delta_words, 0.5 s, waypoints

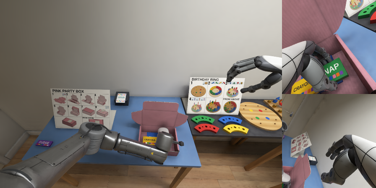R 350 261 347, -39 88 27, -72 -47 50, 48, tips 13 19 134, 25 83 135, 7 83 135, -11 84 131. L 159 757 391, 12 99 -1, -5 0 -100, 53, tips 12 -13 134, 25 -82 135, 6 -83 135, -11 -83 131. Base. Head 0 41. Camera 1590, 0 66 75, 100 0 0

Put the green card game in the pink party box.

R right 0 tipaway 0 open 1t500500500i500500500m500500500r500500500 L left 1 down 6 near 1 cw 1 close 14t500481498i498510499m500505499r500503499 B500499500
